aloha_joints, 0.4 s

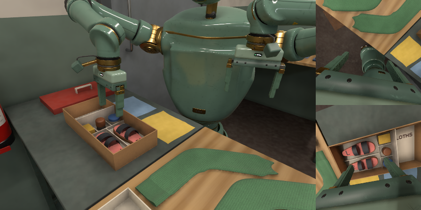R joints -35 136 55 114 133 -88 112, 505 -224 119, 8 -3 -100, -44 -90 -1, 88. L joints 136 46 -91 133 -97 111 -129, 370 162 183, 0 0 -100, 0 -100 0, 110. Torso joints 181. Base. Camera 954 105 414, -82 -32 -47, -36 93 0
[2.369, 0.809, -1.594, 2.318, -1.699, 1.933, -2.258, 1.00, -0.619, 2.366, 0.965, 1.995, 2.319, -1.535, 1.952, 0.80, 0.181, 0.000, 0.000, 0.000]

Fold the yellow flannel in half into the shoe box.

[2.370, 0.808, -1.594, 2.318, -1.698, 1.933, -2.257, 1.00, -0.500, 2.225, 0.925, 2.203, 2.408, -1.583, 2.020, 0.80, 0.181, 0.000, 0.000, 0.000]
